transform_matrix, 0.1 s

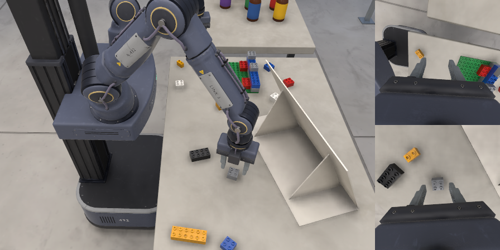R 454 -344 43, 0 0 -100, 94 -33 0, 56. L 327 235 107, 0 0 -100, 99 12 0, 55. Base. Camera 328 -894 851, -2 67 -75, 100 3 0
right matrix: 0.332 0.943 0.002 0.454 0.943 -0.332 -0.002 -0.344 -0.002 0.003 -1.000 0.043; gripper: 0.056
left matrix: -0.118 0.993 0.003 0.327 0.993 0.118 -0.003 0.235 -0.003 0.003 -1.000 0.107; gripper: 0.055
base: 0.000 0.000 0.000

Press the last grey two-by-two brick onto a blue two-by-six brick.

right matrix: 0.332 0.943 0.004 0.455 0.943 -0.332 -0.005 -0.344 -0.004 0.005 -1.000 0.027; gripper: 0.050
left matrix: -0.118 0.993 0.003 0.328 0.993 0.118 -0.003 0.235 -0.003 0.003 -1.000 0.107
